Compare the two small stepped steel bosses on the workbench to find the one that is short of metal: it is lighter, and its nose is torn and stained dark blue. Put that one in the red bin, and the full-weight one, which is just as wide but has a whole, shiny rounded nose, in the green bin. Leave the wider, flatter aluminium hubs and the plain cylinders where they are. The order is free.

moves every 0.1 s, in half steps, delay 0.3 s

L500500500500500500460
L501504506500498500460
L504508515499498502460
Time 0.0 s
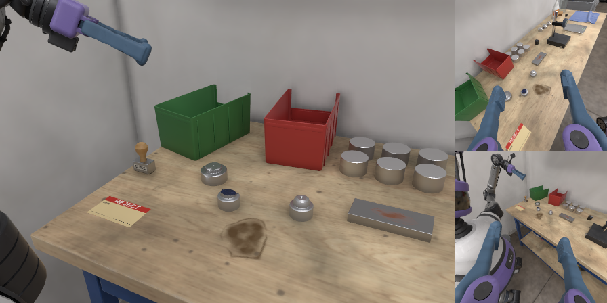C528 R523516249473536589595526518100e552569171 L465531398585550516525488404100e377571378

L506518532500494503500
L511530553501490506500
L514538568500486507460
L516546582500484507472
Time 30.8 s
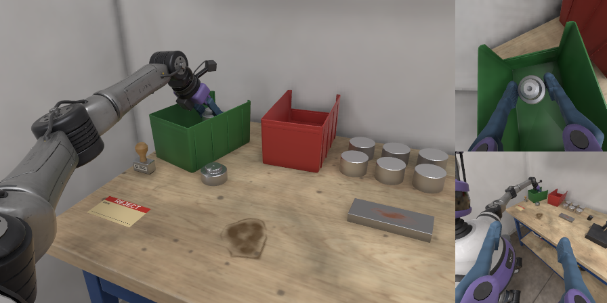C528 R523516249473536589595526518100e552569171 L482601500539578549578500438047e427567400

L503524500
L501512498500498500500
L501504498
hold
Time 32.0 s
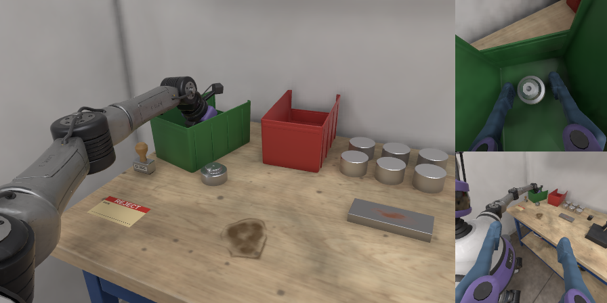C528 R523516249473536589595526518100e552569171 L485615502538578550579500439065e432570401

L493470492
L488454486
L482438477
L477428470
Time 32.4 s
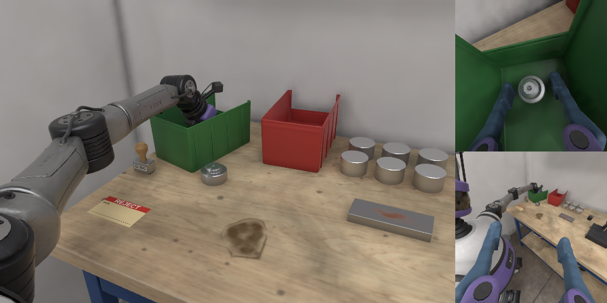C528 R523516249473536589595526518100e552569171 L485614501538578550579500439065e431570401

L472420464
L470416460
L470424463
L476436469
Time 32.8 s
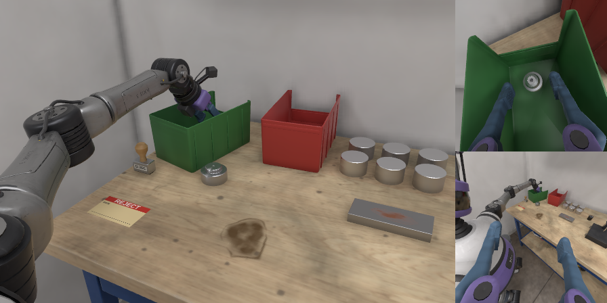C528 R523516249473536589595526518100e552569171 L481600497538578550579500439065e421566400

L484454478
L491472486
L496488495
hold
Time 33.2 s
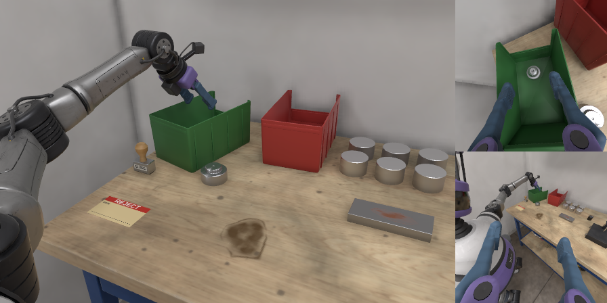C528 R523516249473536589595526518100e552569171 L475584489538577550579500439065e411564397

hold
L500500500
hold
hold
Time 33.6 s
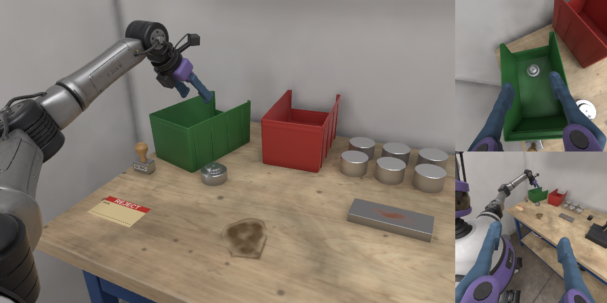C528 R523516249473536589595526518100e552569171 L474580487538578550579500439065e410564397

hold
hold
hold
hold
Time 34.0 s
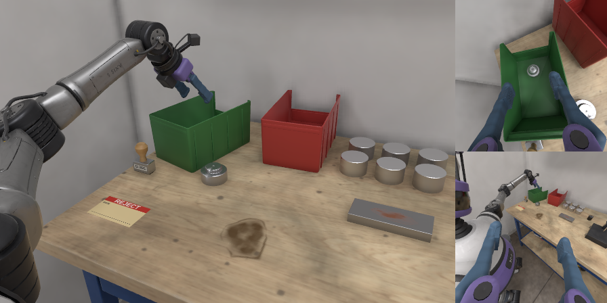C528 R523516249473536589595526518100e552569171 L474580487538578550579500439065e410564397

hold
hold
hold
hold
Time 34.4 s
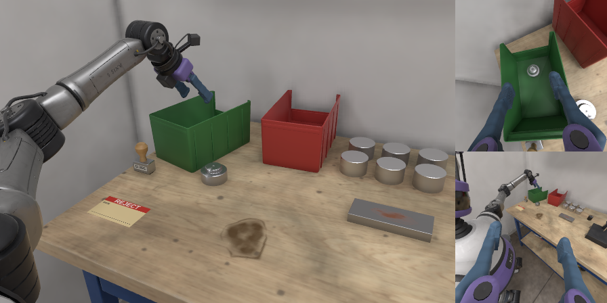C528 R523516249473536589595526518100e552569171 L474580487538578550579500439065e410564397

done
